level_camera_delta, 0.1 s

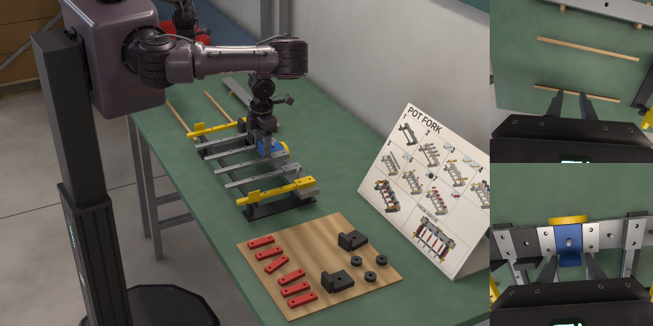R 28 992 1599, 0 100 0, 41 0 -91, 53. L -224 935 2002, 0 100 0, 51 0 -86, 31. Base. Camera 1084, -1 55 84, 100 3 0

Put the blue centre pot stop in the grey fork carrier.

R500498500500500500500 L500500500500500500500 B500500500
